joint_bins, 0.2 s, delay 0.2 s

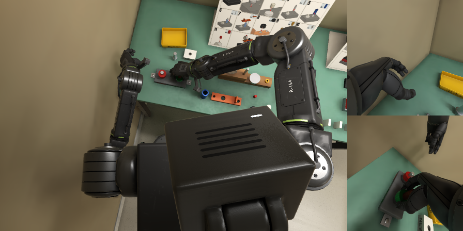R joints 82 12 -137 90 18 -12 73, 432 28 54, 1 0 -100, 34 94 1, 28, tips 14 18 104, 20 58 105, 5 59 104, -8 34 50, -17 33 45. L joints -6 13 -11 118 -11 -65 79, 493 200 145, 44 -38 -82, -66 -75 0, 44, tips 13 -11 104, 20 -68 105, 5 -67 105, -8 -34 55, -18 -33 51. Torso joints 904. Base. Camera 119 62 1004, 15 0 -99, -2 -100 0

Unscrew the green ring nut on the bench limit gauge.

110 117 147 80 65 204 113 47 128 129 128 129 128 129 128 129 129 128 128 128 128 128 128 128 128 128 128 128 128 128 139 128 128 128 128 128 128 128 128 128 128 128 128 128 128 128 128 128 128 128
